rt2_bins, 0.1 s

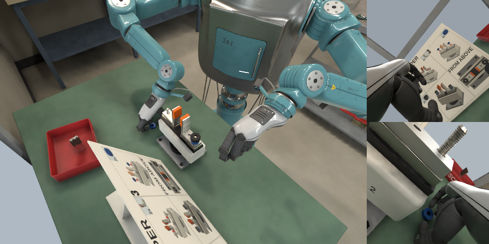R 544 -136 -3, 0 0 -100, 94 -35 0, 22, tips 16 21 106, 17 72 107, 6 44 74. L 627 174 192, 42 -5 -90, -84 34 -41, 24, tips 17 -20 107, 16 -74 108, 6 -44 75. Base. Camera 885 196 622, -53 -31 -79, -52 86 1

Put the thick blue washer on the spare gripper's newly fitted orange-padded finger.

0 128 128 128 128 128 128 201 128 130 128 128 126 128 128 128 128 128 128 128 128 128 128 191 128 128 128 128 128 128 128 128 128 128 128 128
